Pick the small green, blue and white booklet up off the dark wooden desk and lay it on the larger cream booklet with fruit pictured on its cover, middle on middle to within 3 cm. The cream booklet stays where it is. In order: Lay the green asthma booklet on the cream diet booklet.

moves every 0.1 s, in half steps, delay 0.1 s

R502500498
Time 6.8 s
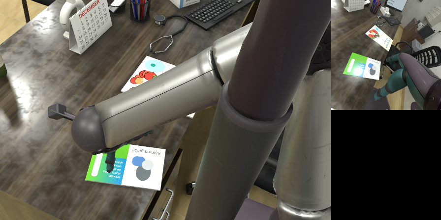C549 R490669362500600500540500592096t515488623i521606624m504606625r487607622l472604602e550560331

R499504504
R496514512502502500500
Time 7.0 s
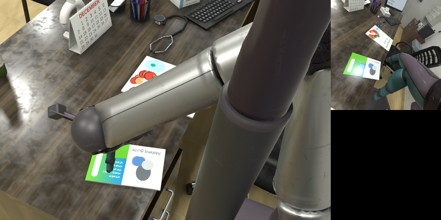C549 R490669362500600500540500592096t515488623i521606624m504606625r487607622l472604602e550560331

R488530529504506499500
R479548547507510497500
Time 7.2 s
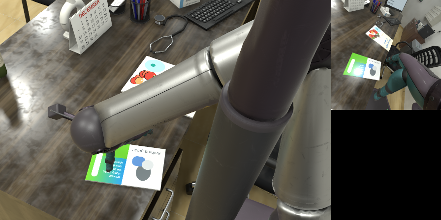C549 R490670363500600500541500591096t515488623i521606624m504606625r487607622l472604602e549561332

R468570566509512495500
R462588581511514496500
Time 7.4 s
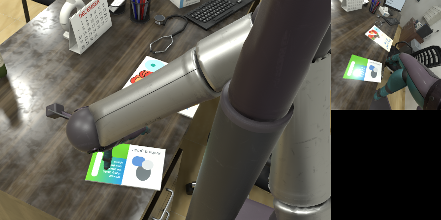C549 R488674367501600502544498590096t515488623i521606624m504606625r487607622l472604602e545564336

R458598591513516496500
R456602597513518494500
